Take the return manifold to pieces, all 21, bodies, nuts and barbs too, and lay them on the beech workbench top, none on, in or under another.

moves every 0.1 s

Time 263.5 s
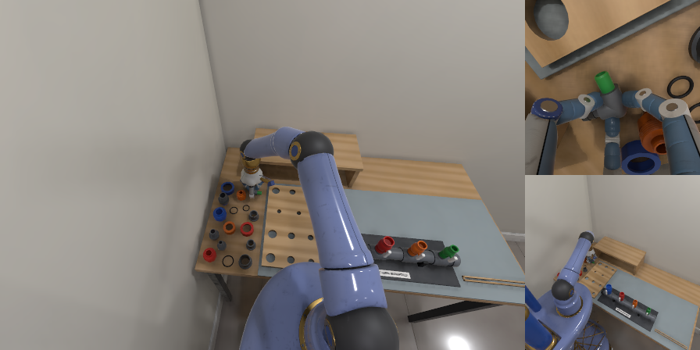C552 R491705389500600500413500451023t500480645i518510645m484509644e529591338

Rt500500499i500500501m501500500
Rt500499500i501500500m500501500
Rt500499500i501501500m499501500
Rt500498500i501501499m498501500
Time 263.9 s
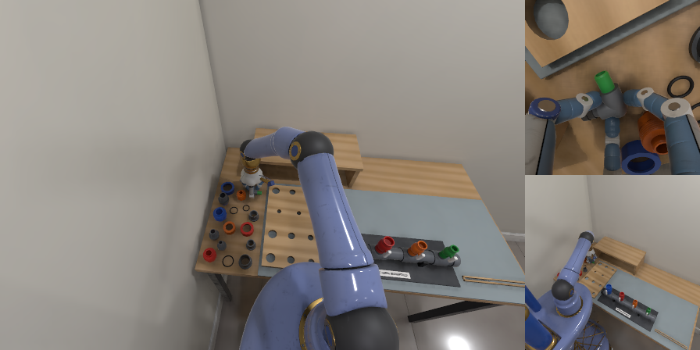C552 R491705389500600500413500451027t500478645i520511646m483510645e529591338

R501502500t500496500i502502500m497502500
Ri503501500m497502500
Rt500497500
Rt500499500i501500500m499501500
Rt500499501i501501500m497502501
Rt500499501
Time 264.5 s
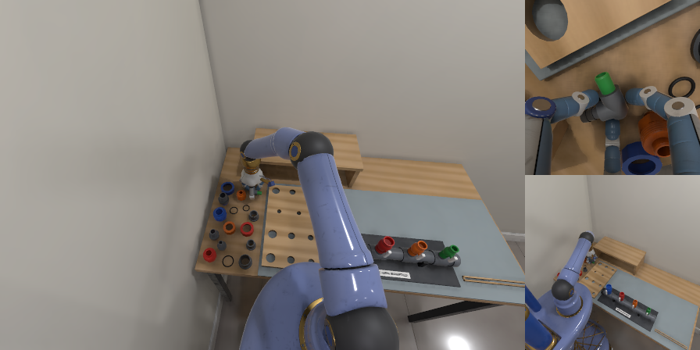C552 R492705389500600500413500451034t500474645i523512646m480512645e529592338

Rt500498501i502502500m497502501
Ri501501501m498501501
Ri501501501m498501501
Rt500499501
R501491499
R503478497500501500500
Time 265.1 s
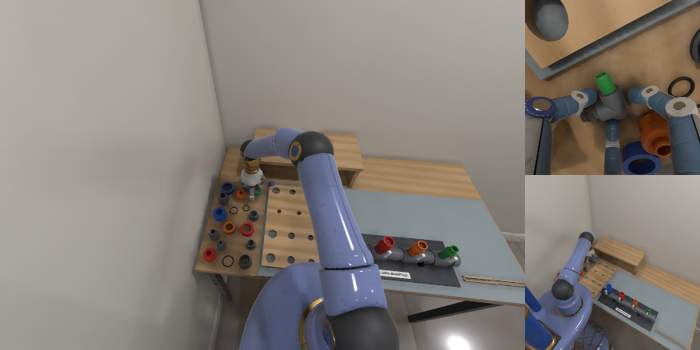C552 R492704389500600500413500451040t500472647i525514647m476514646e529590337

R514471489500506500500
R527472478500511500500t500499500i501501500
R538475470500514500500t500494500i505503500m494503500
R542477466499516500500t500493500i506504500m493504500
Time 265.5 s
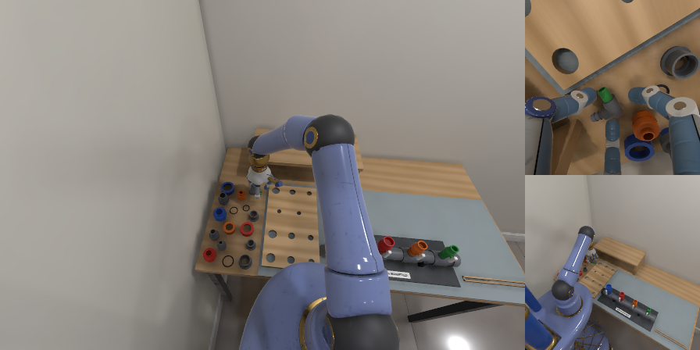C552 R501693381500600501407500463043t500470647i526515647m475515647e536574332

R543479465499517500500
R543480465499517500500
R543480465498517500500
R544480465498517500500
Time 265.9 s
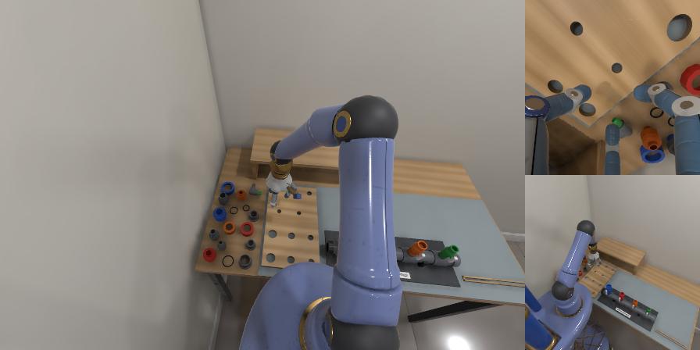C552 R517685368500600501401500484055t500465647i531518647m469518647e545558321

R543480466499516500500
R543480465499516500500
R544480465498517499500
R544480465498517499500
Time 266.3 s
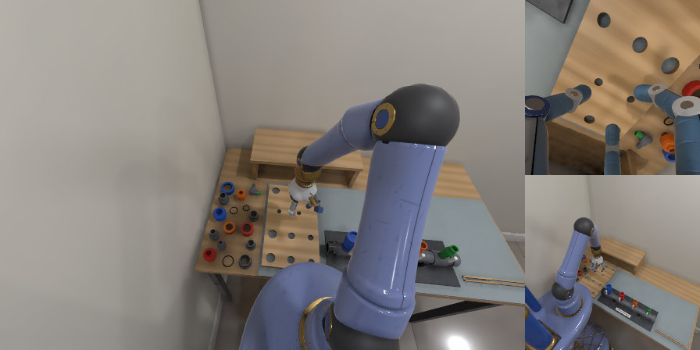C552 R534677354499600501400499507055t500464647i531518647m469518647e552546308

R544480465499517500500
R544480465499517500500
R544480465499517500500
R544480465499517500500
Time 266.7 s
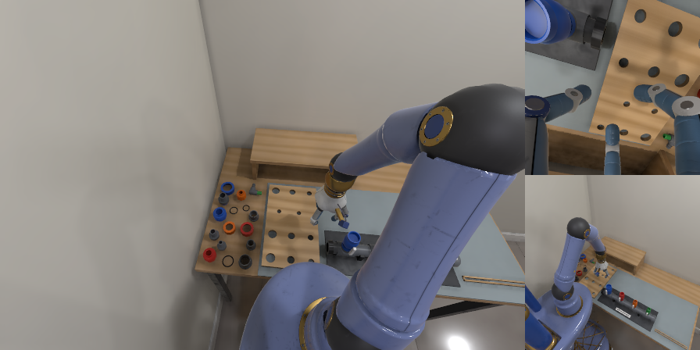C552 R555668338500600501406499534055t500464647i531518647m469518647e557537292

R544482465499517500500
R544485465499517499500
R535497473499513499500
R522513482499508500500
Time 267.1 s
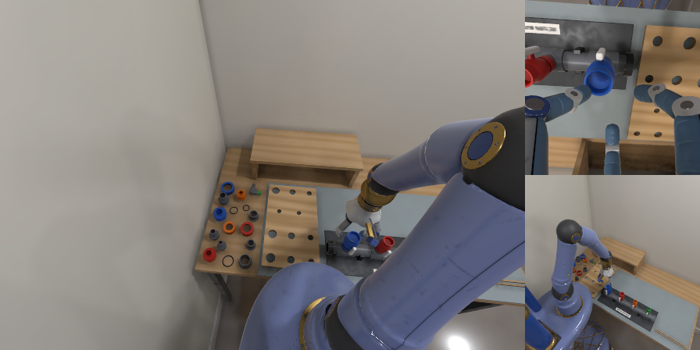C552 R571662325500600501416499555055t500464647i531518647m469518647e558533279

R512516491499504500500
R504508497
hold
hold
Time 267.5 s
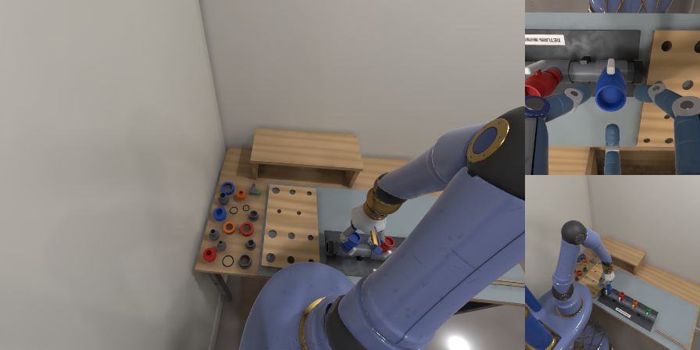C552 R574666322500600500418500558055t500464647i531518647m469518647e561534282

R501507500
R501514500
R500516501
R500514500
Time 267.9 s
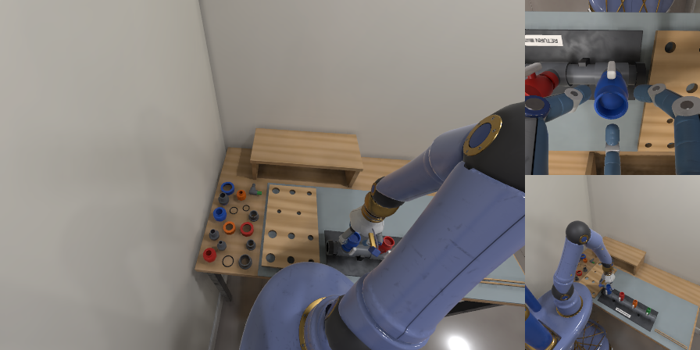C552 R574671322500600500418500558055t500464647i531518647m469518647e563536285

R499509500
hold
hold
Rt500503500i497498500m502499500
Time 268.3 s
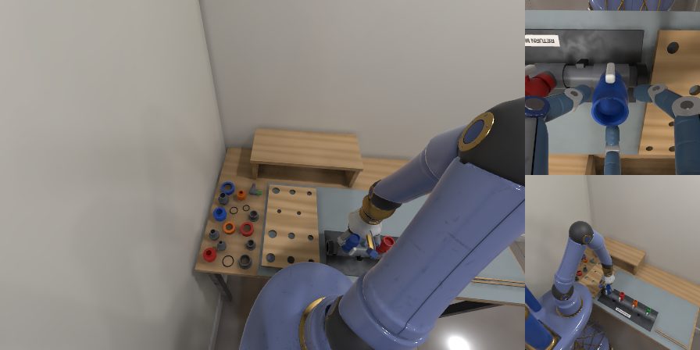C552 R574673322500600500418500558055t500465647i531518647m469518647e564537288

Rt500509500i492495500m507496500
Rt500513500i489494500m510494500
Rt500506500i495497500m510494500
Rt500500499i495497500m505497500
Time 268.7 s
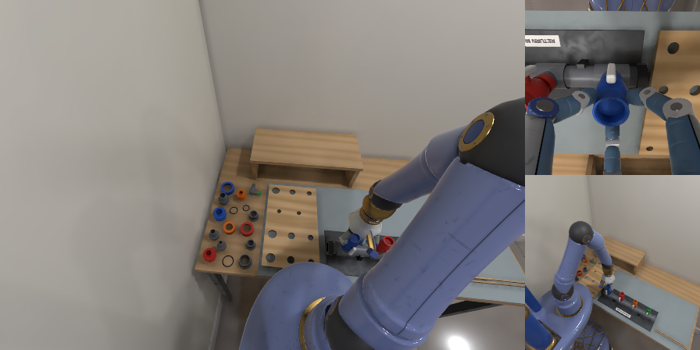C552 R574673322500600500418500558038t500472648i522513647m477513647e564537288

Rt500504498i498498499m501500499
R500500500t500515495i486492494m512493494
Rt500525490i475485485m524486486
Rt500526489i473484484m526485485
Rt500524489i475484484
Rt500526488i473482482m527483483
Rt500528486i471481480m529481481
Ri470480479m529481480
Ri471481480m529481481
R500497501i472481480m528481481
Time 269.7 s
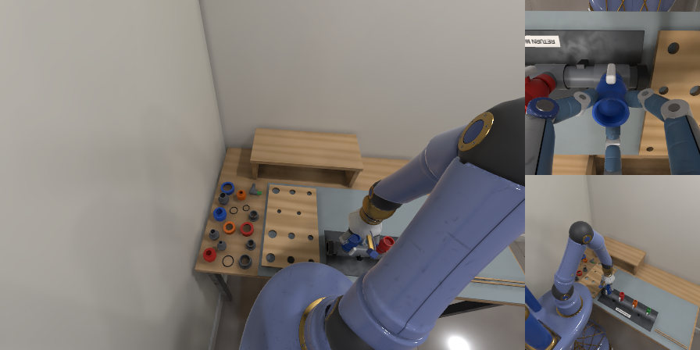C552 R574673322500600500418500558033t500474647i519512646m479513646e564537288

R500495501
R500493501t500527487i473481481m528482482
R500491500
R500489500t500524489i476483484m524483485
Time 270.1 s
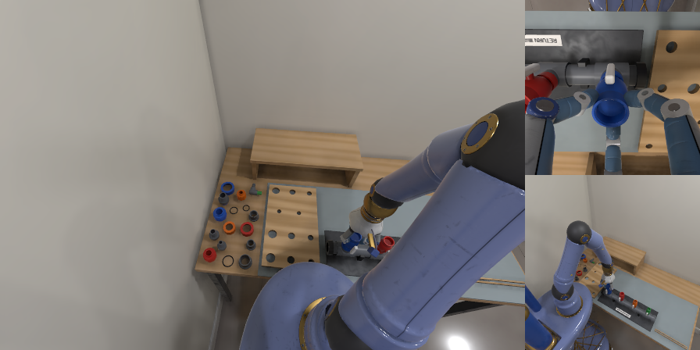C552 R574671322500600500418500558033t500474647i519512646m479513646e563536286

R500489500t500520492i481486489m518485489
R500487500t500522490i478485486m521483487
R500488499t500525488i475483484m524482484
R500493500t500528486i473482481m527481481
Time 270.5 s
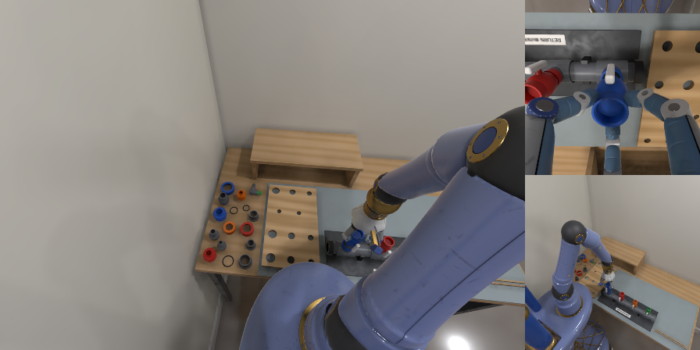C552 R574666322500600500418500558033t500474647i519512646m479513646e561534282

hold
Rm527481482
Rm527480482
R498499501t500526488i475483484m525481484
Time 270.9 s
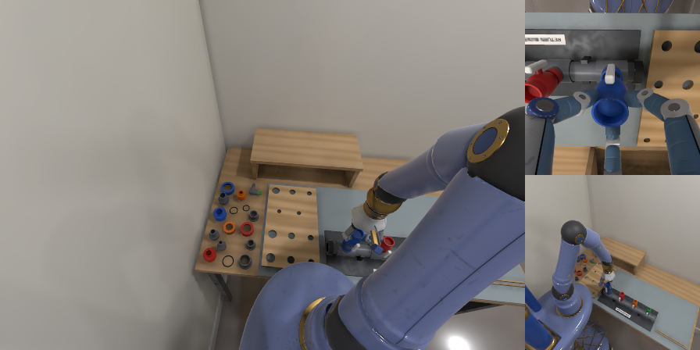C552 R574666322500600500418500558033t500474647i519512646m479513646e560534281

R490499508t500522490i479485487m521483487
R479499517t500520492i482486490m518485490
R467499528500499500500t500518493i484488491m515486491
R458499534500498500500t500517493i486489492m514487492
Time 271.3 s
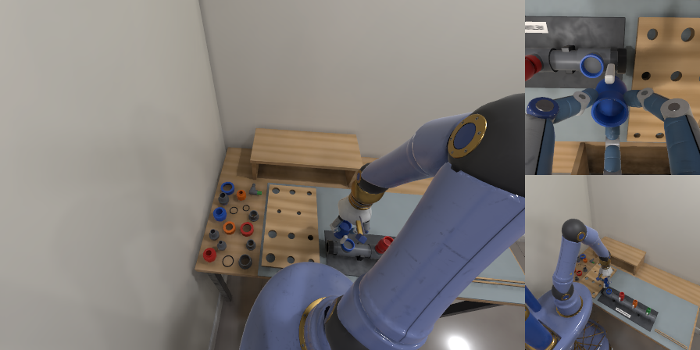C552 R564666331500600500418500557033t500473647i520511646m479512646e558535285

R454499537t500516494i487489493m513487493
R454499537500498501500i488490493m512488493
R454499538t500515494i488490494m511488494
R454499537501498501500i489491494
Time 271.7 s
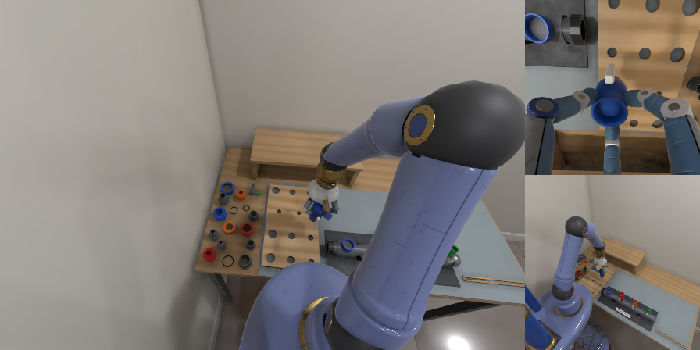C552 R545666346501600499416501555034t500473647i520511646m478512646e553539295

R454499537m511489494
R454499537501498501500i490491494
R455499537i490491495
R455499537501498500500m511489494
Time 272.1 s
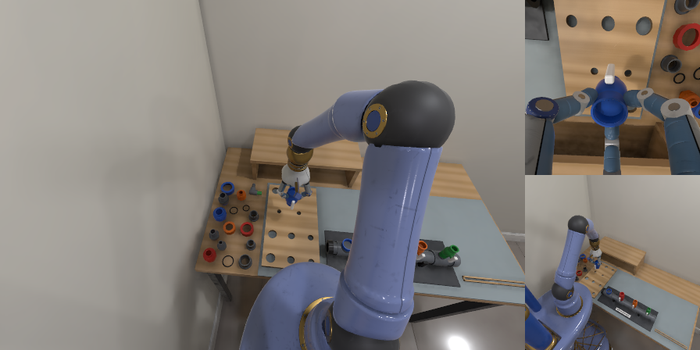C552 R526665362500600499415501553034t500473647i520511646m478512646e546545306

R455499537i491491495
R454499537501498501500
R455498537
R455498537
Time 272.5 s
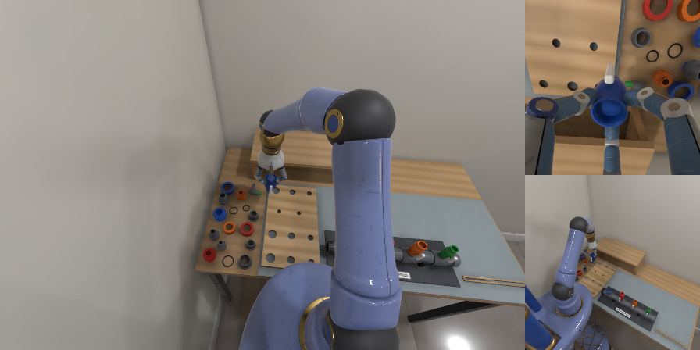C552 R507665377500600499414501551034t500473647i520511646m478512646e537554317

R454499537501499500500
R454500538501498500500
R456505537501498500500
R459513535501498501500
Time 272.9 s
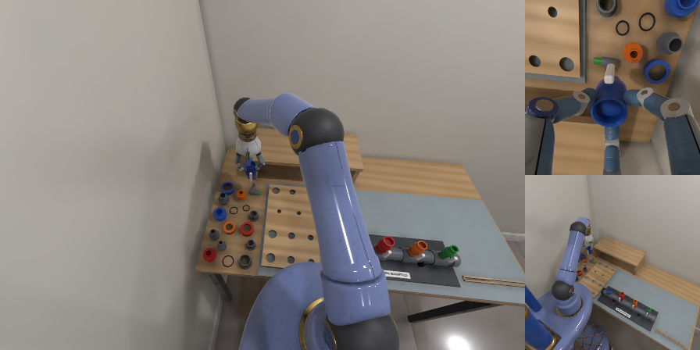C552 R490666391501600499413501549034t500473647i520511646m478512646e526569327

R466528528
R476541521
R487548512t500514495i491493496m510489495
R495546505
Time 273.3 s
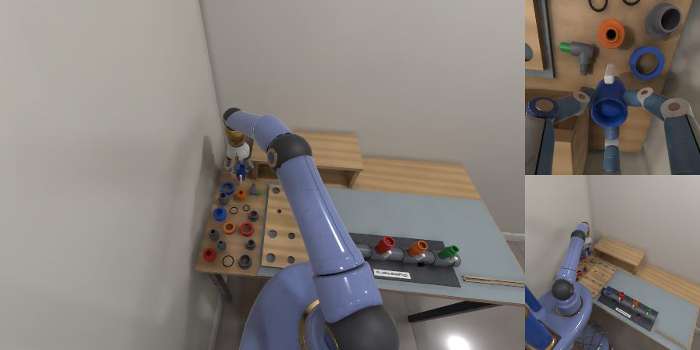C552 R479683400500600499412501548034t500473647i520511646m478512646e517590334

R500537501
R502526500
R501513500501499500500
R501504500
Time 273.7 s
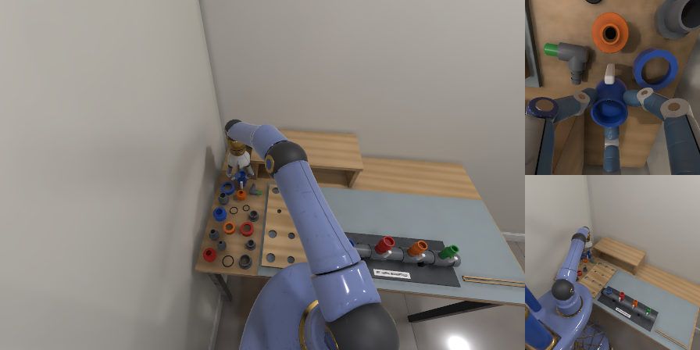C552 R479692400500600500412500547034t500473647i520511646m478512646e515597336

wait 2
Rt500507497i496496498m505494497
Rt500501500i499500500m501500500
Rt500499500i501500500m499500500
Rt500498500i502501500m499501500
Rt500498500i502501500m498501500
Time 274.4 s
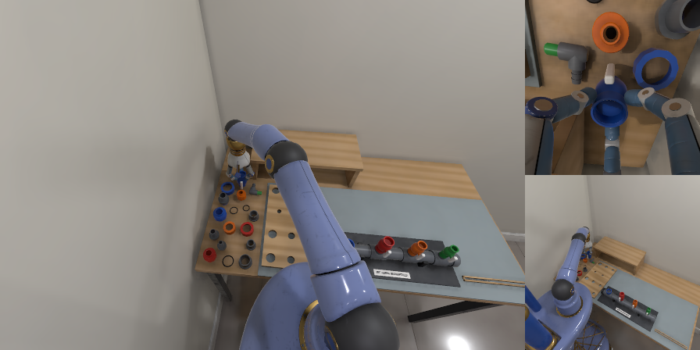C552 R479692400500600500412500547038t500471647i521512646m476513647e515597335

Rt500497500i503501500m497501500
R500501500t500495500i507504500m494503500
Rt500496499i508505500m496503500
Rt500498499i506503500
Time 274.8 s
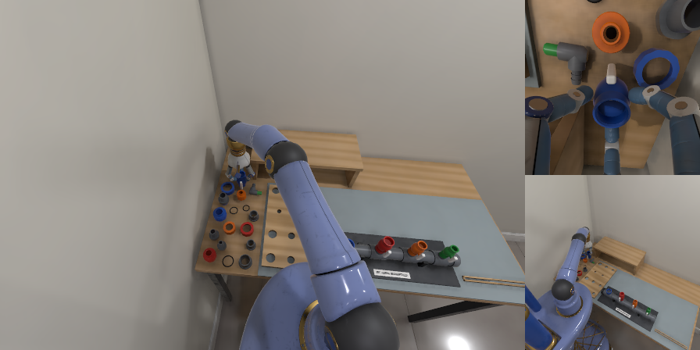C552 R479693400500600500412500547049t500466647i527515646m472516647e515597335

Ri502501500
Rt500501500
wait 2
R500487500
R501472500
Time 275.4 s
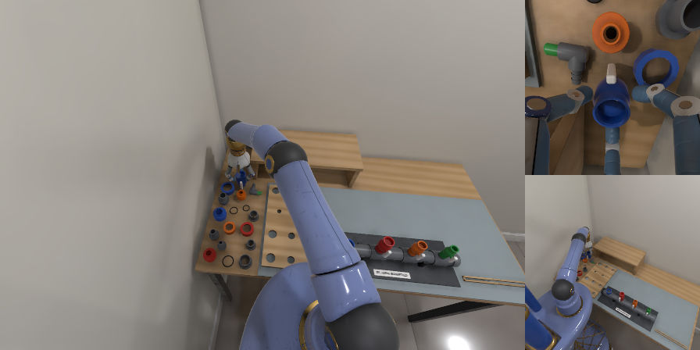C552 R479691400500600500412500547051t500467647i529517646m471517647e516596335

R504457498
R508451494500501500500
R519454487
R530462480
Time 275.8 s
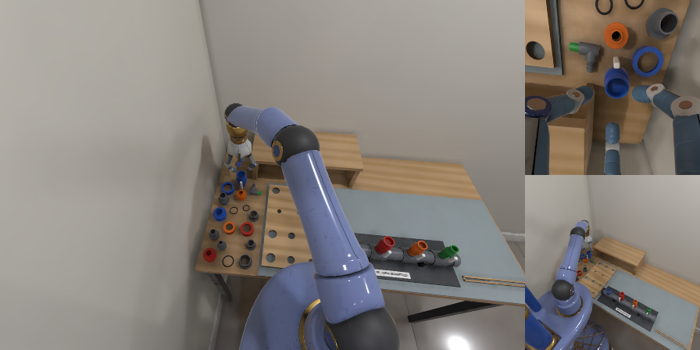C552 R481675399500600501412499548051t500467647i529517646m471517647e520580331

R541475474499501500500
R545488470
R548496468499501499500
R549498468499501499500
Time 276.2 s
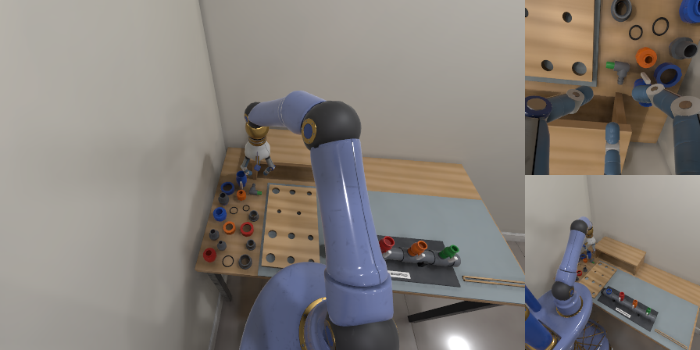C552 R498666388500600501413499549051t500467647i529517646m471517647e532562323

R549499468499502500500
R548499468
R548499468
R549499468499501499500
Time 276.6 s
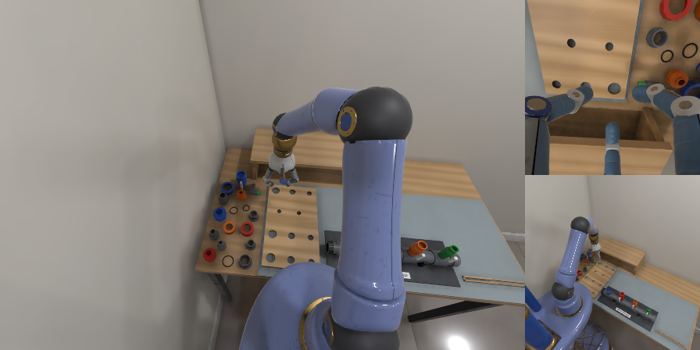C552 R518666374499600501414499551051t500467647i529517646m471517647e543551314

R548499468499502499500
R548499468
R549499468499501500500
R548499469499501500500
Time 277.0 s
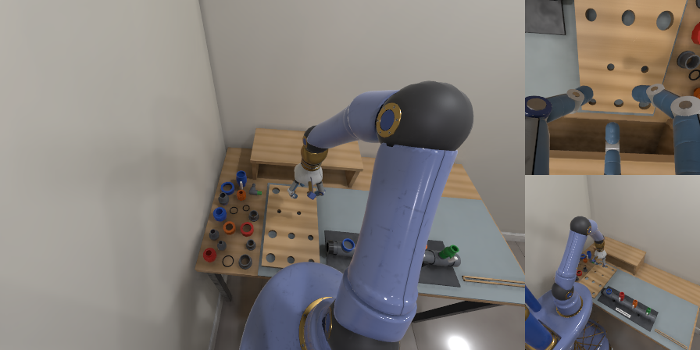C552 R541665359500600501415499553051t500467647i529517646m471517647e551543304

R548499469499502499500
R548499469
R548499468499501499500
R548499468499502500500
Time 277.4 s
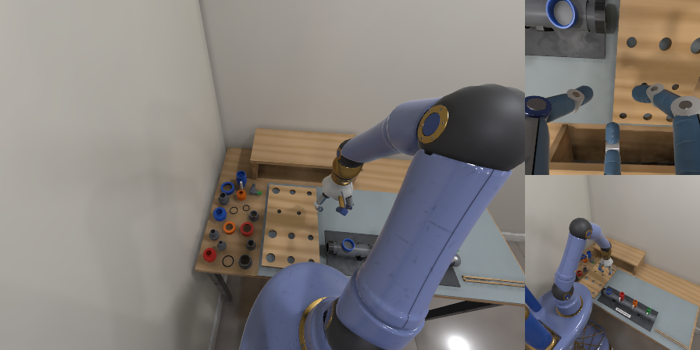C552 R561665346500600501416500554051t500467647i529517646m471517647e558539295

R548499469
R549499469
R548499469499501499500
R548499468499502499500
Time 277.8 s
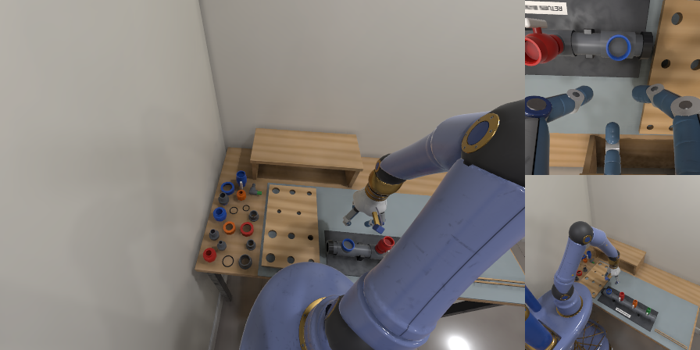C552 R581665333499600501417499556051t500467647i529517646m471517647e565537286

R547499468
R545500470499501499500
R536506477499501499500
R524512485
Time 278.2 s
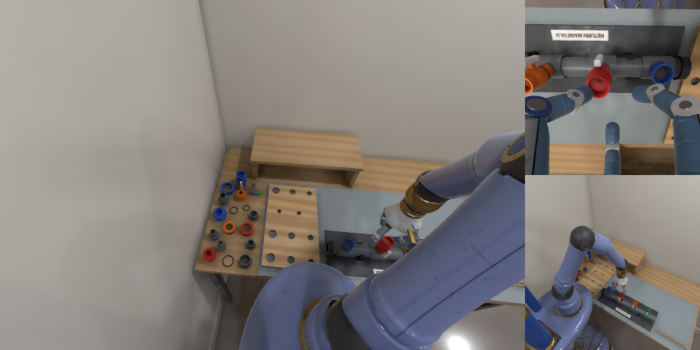C552 R598666321500600500418500558051t500467647i529517646m471517647e572538281

R511511492
hold
hold
hold
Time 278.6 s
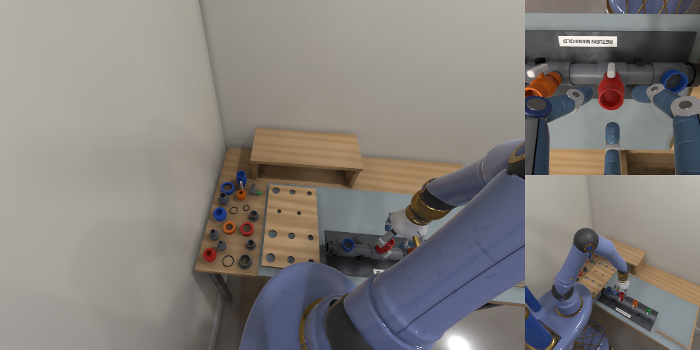C552 R601668319500600500418500558051t500467647i529517646m471517647e574539282

R500507501
R500513501
R500516501
R500514501
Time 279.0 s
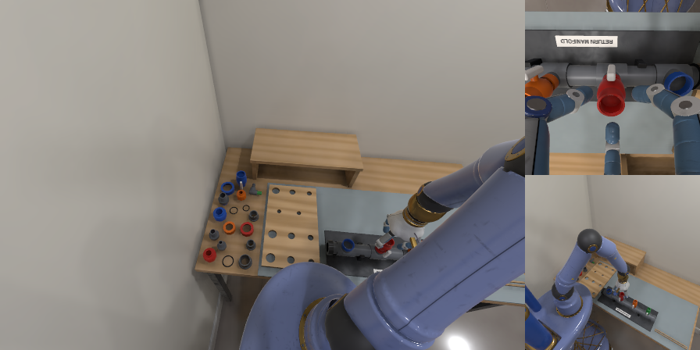C552 R601673319500600499418500558051t500467647i529517646m471517647e577541284

R500509501
R500503500
R500500500501501500500
Rt500503500i498499500m502499500
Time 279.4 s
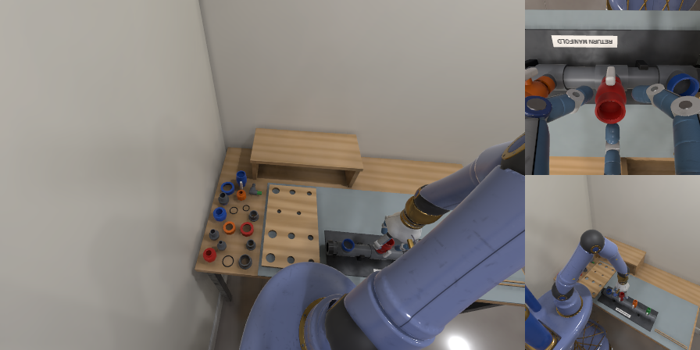C552 R601675320500600500419500558051t500467647i529517646m471517647e578542286

R500499500500500500500t500508500i493496500m507496500
Rt500512500i490494500m510494500
Rt500511500i490494500m510494500
Rt500503499i496498499m504498499
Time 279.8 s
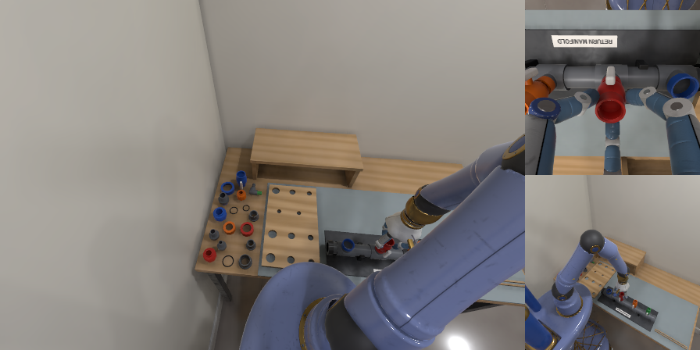C552 R601675320500600500419500558032t500475647i521512647m480512647e578542286

Rt500510494i488494493m512493493
Rt500520489i478487485m523487485
Rt500527485i472484479m529483479
Rt500526486i474484481m527484480
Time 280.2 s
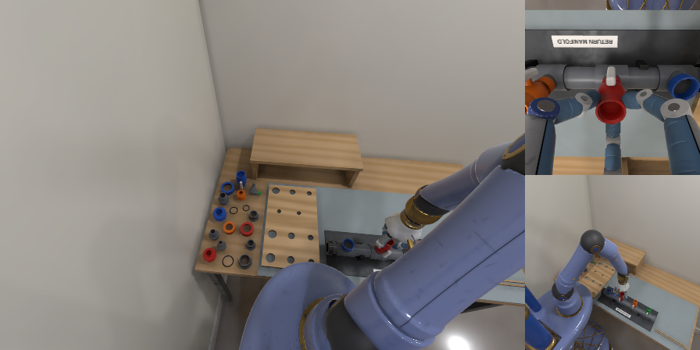C552 R601675320500600500419500558026t500477645i517510644m484511644e578542286

Rm526484481
Ri475484482
Rm525483481
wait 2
R499497500
R499495500
R499493500
R499490500
R500488499i475482482
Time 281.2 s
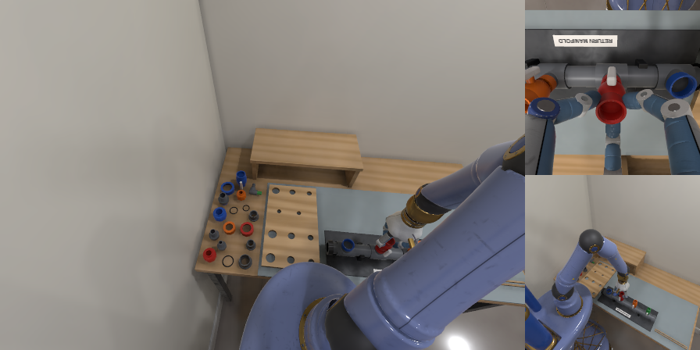C552 R601674320500600500419500558026t500477645i517511644m484510644e577541284

R500489500
R500488500i476482482m524483482
R500489500
R500493500
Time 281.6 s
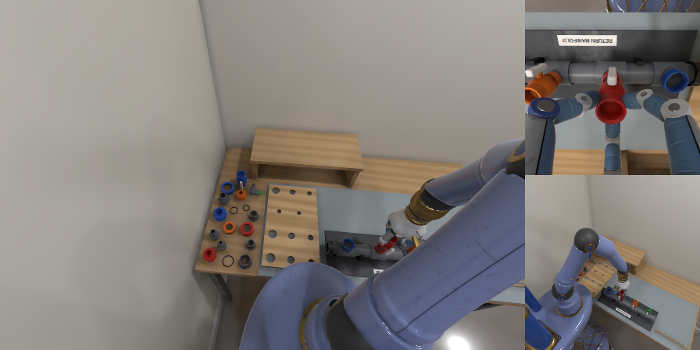C552 R601668320500600500419500558026t500477645i517511644m484510644e574539282

R500497500
hold
hold
R487500503500498500500t500523488i479482485m521484485
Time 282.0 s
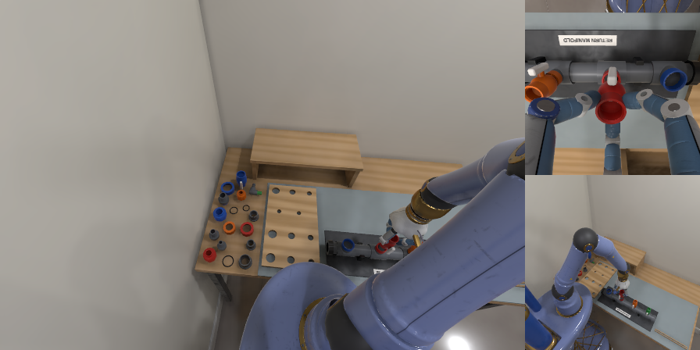C552 R601668320500600500419500558026t500477645i517511644m484510644e574539281

R473500506500496500500t500519491i484485489m516487489
R458499509500495500500t500516493i487487492m513489492
R449499511500494500500t500514494i490488493m510491494
R443499511500492500500t500513494i491490494m508492495
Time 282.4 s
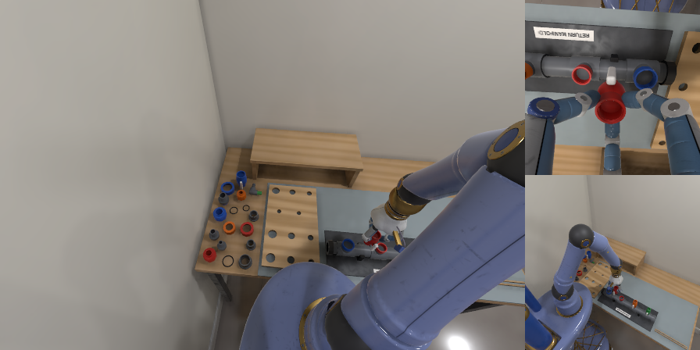C552 R589668322500600500415500553026t500476646i518510644m483509644e567536283

R441499510500492501500t500512495i493491495m507493496
R442499510500492501500t500512495i493492496m506493496
R442499509500493501500t500511495i494492496m505494497
R442499508500493501500t500511496i494493497
